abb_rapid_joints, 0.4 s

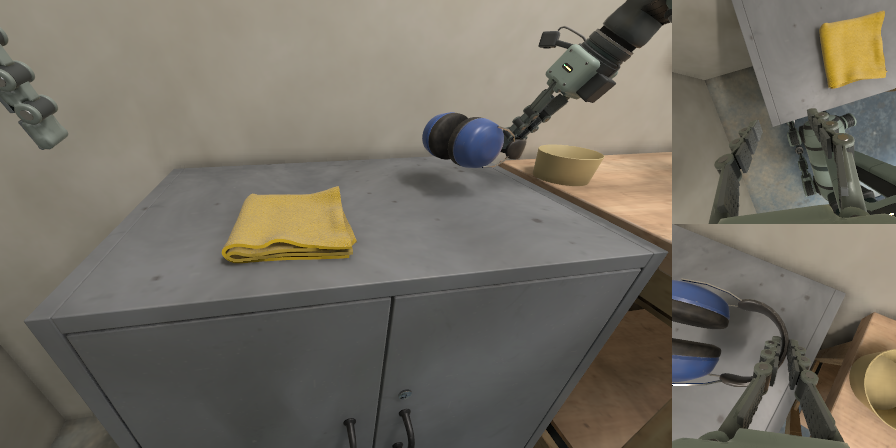R joints 122 60 -106 64 -64 80 -11, 672 -440 84, 43 31 -85, 29 -94 -19, 11. L joints 145 57 -102 107 125 -100 50, 435 223 169, 21 -14 -97, -8 -99 12, 69. Torso joints 235. Camera 157 -13 220, 86 -14 -50, -16 -99 0
T_ROB_R: MoveAbsJ [121.7,60.4,-106.1,63.7,-64.4,80.0,-10.8], vmax, fine, tool0;
T_ROB_R: g_MoveTo 10.9;
T_ROB_L: MoveAbsJ [145.0,57.5,-101.9,107.4,124.6,-100.2,49.9], vmax, fine, tool0;
T_ROB_L: g_MoveTo 69.5;
Set_torso [234.7];

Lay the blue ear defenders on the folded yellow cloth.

T_ROB_R: MoveAbsJ [121.6,60.4,-105.6,64.9,-63.7,80.5,-10.5], vmax, fine, tool0;
T_ROB_R: g_MoveTo 0.7;
T_ROB_L: MoveAbsJ [145.0,57.6,-101.9,107.4,124.6,-100.2,49.9], vmax, fine, tool0;
